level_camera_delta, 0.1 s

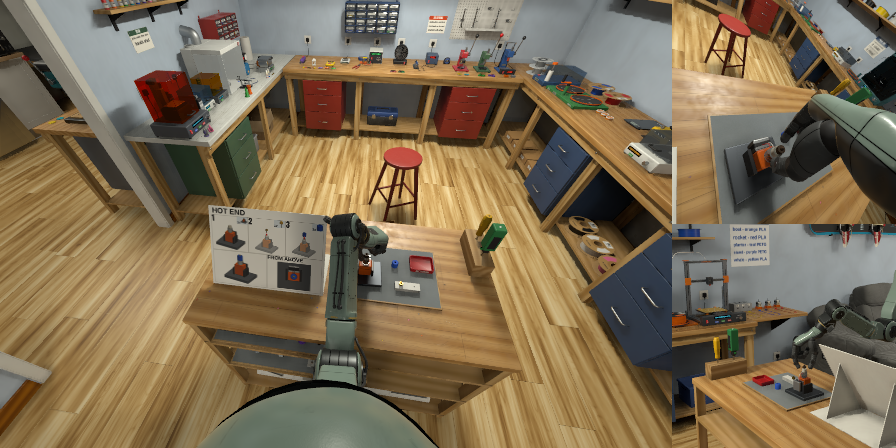R 109 727 574, -1 100 1, 79 0 61, 16, tips 20 32 149, 20 82 150, 8 52 90, -13 48 80. Base. Camera 865, 0 71 70, 100 0 0

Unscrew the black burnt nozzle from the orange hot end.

R500500500499515499497t500501500i500500501m499500500r499500500 B500500500
